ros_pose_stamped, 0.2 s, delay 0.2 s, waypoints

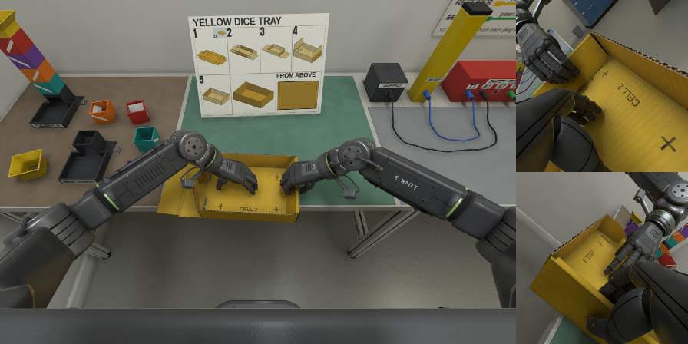R 434 -100 836, 1 11 -99, 6 99 11, 14, tips 13 28 103, 18 54 105, 4 55 105, -10 54 102, -23 53 91. L 453 61 813, 1 -2 -100, 10 99 -2, 81, tips 12 10 103, 18 -89 104, 3 -89 105, -11 -90 102, -24 -88 86. Base. Head 0 57. Camera 122 0 1425, 54 0 -84, 0 -100 0
right_pose: {position: {x: 0.4344, y: -0.1000, z: 0.8363}, orientation: {x: 0.030, y: 0.998, z: 0.056, w: 0.002}}
right_gripper: {position: 0.0141}
right_thumb: {thumb_x: 0.0128, thumb_y: 0.0279, thumb_z: 0.1034}
right_index: {index_x: 0.0177, index_y: 0.0543, index_z: 0.1047}
right_middle: {middle_x: 0.0040, middle_y: 0.0548, middle_z: 0.1050}
right_ring: {ring_x: -0.0103, ring_y: 0.0545, ring_z: 0.1016}
right_little: {little_x: -0.0229, little_y: 0.0525, little_z: 0.0913}
left_pose: {position: {x: 0.4534, y: 0.0614, z: 0.8135}, orientation: {x: 0.050, y: 0.999, z: -0.010, w: 0.004}}
left_gripper: {position: 0.0806}
left_thumb: {thumb_x: 0.0121, thumb_y: 0.0104, thumb_z: 0.1027}
left_index: {index_x: 0.0177, index_y: -0.0890, index_z: 0.1039}
left_middle: {middle_x: 0.0033, middle_y: -0.0895, middle_z: 0.1052}
left_ring: {ring_x: -0.0105, ring_y: -0.0900, ring_z: 0.1021}
left_little: {little_x: -0.0237, little_y: -0.0879, little_z: 0.0857}
base: {forward: 0.0000, left: 0.0000, turn_left: 0.000}
head: {pan: -0.001, tilt: 1.001}

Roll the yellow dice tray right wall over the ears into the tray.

right_pose: {position: {x: 0.4350, y: -0.0947, z: 0.8234}, orientation: {x: 0.030, y: 0.999, z: -0.030, w: -0.001}}
right_gripper: {position: 0.0162}
right_thumb: {thumb_x: 0.0128, thumb_y: 0.0279, thumb_z: 0.1023}
right_index: {index_x: 0.0189, index_y: 0.0559, index_z: 0.1047}
right_middle: {middle_x: 0.0040, middle_y: 0.0564, middle_z: 0.1050}
right_ring: {ring_x: -0.0103, ring_y: 0.0560, ring_z: 0.1016}
right_little: {little_x: -0.0229, little_y: 0.0540, little_z: 0.0913}
left_pose: {position: {x: 0.4530, y: 0.0637, z: 0.8086}, orientation: {x: 0.049, y: 0.999, z: 0.001, w: 0.002}}
left_gripper: {position: 0.0717}
left_thumb: {thumb_x: 0.0124, thumb_y: 0.0101, thumb_z: 0.1030}
left_index: {index_x: 0.0177, index_y: -0.0898, index_z: 0.1037}
left_middle: {middle_x: 0.0026, middle_y: -0.0797, middle_z: 0.1068}
left_ring: {ring_x: -0.0106, ring_y: -0.0901, ring_z: 0.1021}
base: {forward: 0.0001, left: 0.0000, turn_left: 0.000}
head: {pan: 0.015, tilt: 0.995}
